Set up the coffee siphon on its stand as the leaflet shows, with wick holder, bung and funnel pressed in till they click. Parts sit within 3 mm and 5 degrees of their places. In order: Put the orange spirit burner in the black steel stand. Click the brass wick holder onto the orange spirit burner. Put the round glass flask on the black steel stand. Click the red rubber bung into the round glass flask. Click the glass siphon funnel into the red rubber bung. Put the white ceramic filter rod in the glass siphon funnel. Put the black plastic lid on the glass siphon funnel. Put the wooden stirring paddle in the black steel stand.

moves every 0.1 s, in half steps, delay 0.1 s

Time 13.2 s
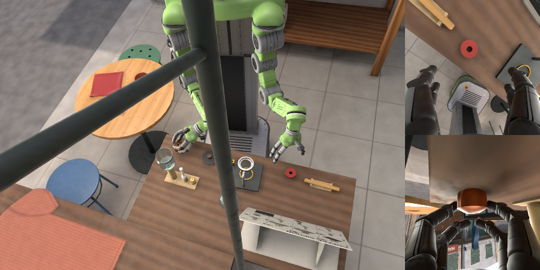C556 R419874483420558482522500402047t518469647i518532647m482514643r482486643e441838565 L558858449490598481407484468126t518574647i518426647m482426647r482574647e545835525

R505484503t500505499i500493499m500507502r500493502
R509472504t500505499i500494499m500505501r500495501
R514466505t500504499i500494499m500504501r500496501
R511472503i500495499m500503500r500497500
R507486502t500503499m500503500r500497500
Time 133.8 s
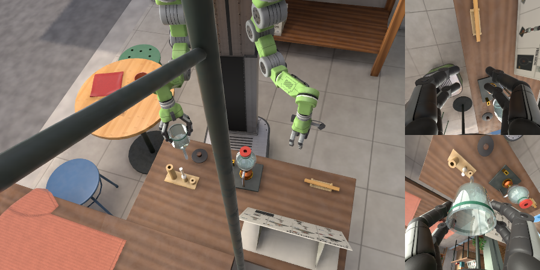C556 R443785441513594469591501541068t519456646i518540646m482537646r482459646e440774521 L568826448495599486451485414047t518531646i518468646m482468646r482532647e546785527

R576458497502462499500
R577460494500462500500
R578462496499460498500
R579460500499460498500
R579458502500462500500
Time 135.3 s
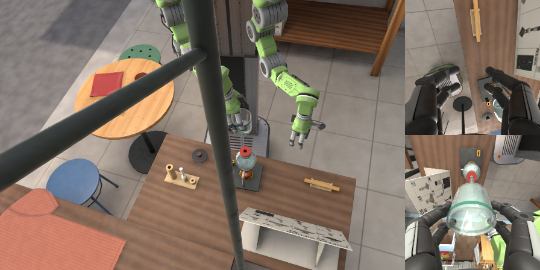C556 R507766437530595495517499598068t519456646i518540646m482537646r482459646e463741505 L568826448495599486451485414047t518531646i518468646m482468646r482532647e546785527

R506530500498500499500
R503518503
hold
hold
hold
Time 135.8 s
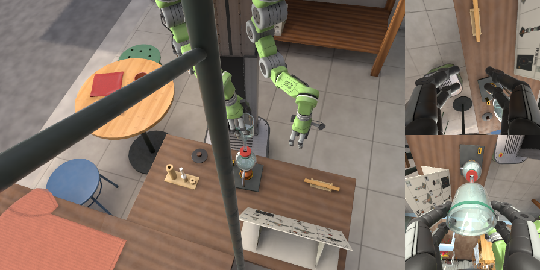C556 R509771437531595494517500599068t519456646i518540646m482537646r482459646e464746505 L568826448495599486451485414047t518531646i518468646m482468646r482532647e546786527

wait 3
R495496503
Rt499524496i501461488m501463488r501542488
Ri501461488m501463488r501542488
Ri501461488m501463488r501542488
Ri501461488m501462488r501541487
R497500503i501461488m501462488r501541487
R499504504i501461488m501462488r501541488
R501510504501500502500i501461488m501462488r501541488
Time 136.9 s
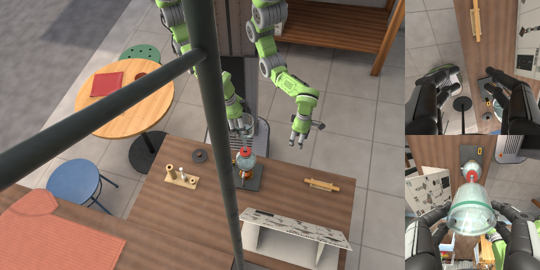C556 R508771437531595494517500599068t519456646i518540646m482537646r482459646e464746505 L568826448495599486451485414047t518531646i518468646m482468646r482532647e546786526

R501514504i501461488m501463488r501541488
R501514504i501461488m501463488r501541488
R499516504i501461488m501462488r501541488
R499520502i501461488m501462488r501541488
R499532502i501461488m501462488r501541488
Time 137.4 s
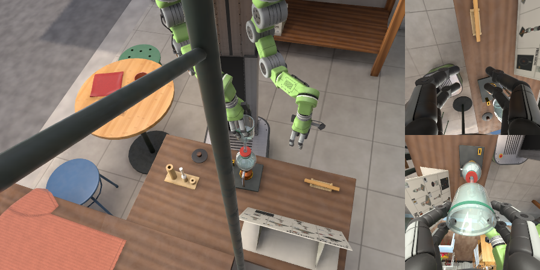C556 R509775437530595495517500599068t519456646i518540646m482537646r482459646e464749506 L568826448495599486451485414047t518531646i518468646m482468646r482532647e546786526

R499542504i501461488m501463488r501541488
R497550505i501461488m501463488r501541488
R497552503i501461488m501462488r501541488
R499552502i502461488m501462488r501541488
R498550501i502461488m502463488r502541488
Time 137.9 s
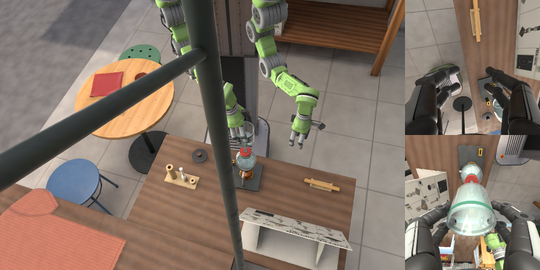C556 R509787437530595495517500599068t519456646i518540646m482537646r482459646e464757507 L568826448495599486451485414047t518531646i518468646m482468646r482532647e546786526

R498542501i502461488m502463488r502541488
R499532502i502461488m502463488r502541488
R499522502i502461488m502462488r502541488
R497516503i502461488m502462488r502541488
R497514503i502461488m502463488r502541488
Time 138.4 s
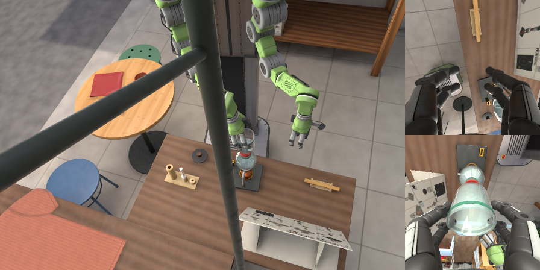C556 R509798437530595495517500599068t519456646i518540646m482537646r482459646e463763508 L568826448495599486451485414047t518531646i518468646m482468646r482532647e546786526

R497514503i502461488m502463488r502541488
R497514503i502461488m502463488r502541488
Ri502461489m502463489r502541488
Ri502461489m502463489r502542488
Ri502461489m502463489r502542488
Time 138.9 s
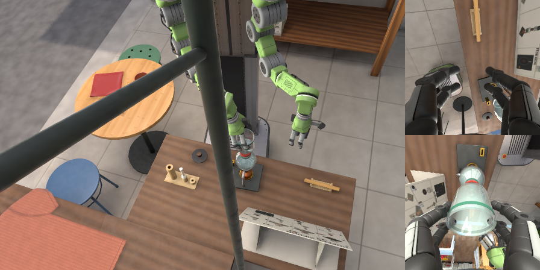C556 R509799437530595494517501599068t519456646i518540646m482537646r482459646e463764509 L568825448495599485451485414047t518531646i518468646m482468646r482532647e546786526

Ri502461489m502463489r502541488
Ri502461489m502463489r502541488
Ri502461489m502463489r502541488
Ri502461489m502463489r502541488
Ri502461489m502463489r502541488
R498508501i502461489m502463489r502541488
R497502503i502461489m502463489r502541488
R497498503i502461489m502463489r502541488
R497494503i502461489m502463489r502542488
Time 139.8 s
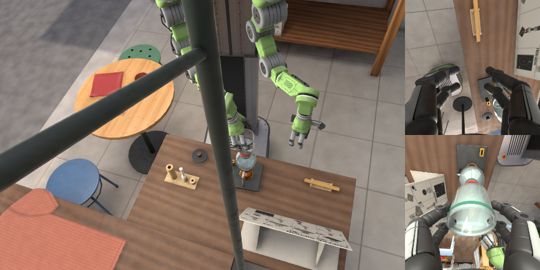C556 R509799437530595495517500599068t519456646i518540646m482537646r482459646e463764509 L568826448495599486451485414047t518531646i518468646m482468646r482532647e546786526

R499492502i502461489m502463489r502542488
Ri502461489m502463489r502542488
Ri502461489m502463489r502542488
Ri502461489m502463489r502542488
Ri502461489m502463489r502542488
